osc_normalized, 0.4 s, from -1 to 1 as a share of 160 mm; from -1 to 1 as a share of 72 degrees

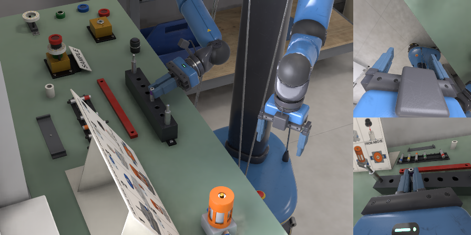R 449 -106 932, 85 -46 -26, -48 -88 0, 11. L 520 299 981, 0 0 -100, 0 -100 0, 94. Base. Camera 1588 572 1980, -67 -35 -65, -49 87 2

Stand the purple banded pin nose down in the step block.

[0.001, -0.005, -0.033, 0.000, 0.000, 0.000, 1.00, 0.000, 0.000, 0.000, 0.000, 0.000, 0.000, -1.00, 0.000, 0.000, 0.000]
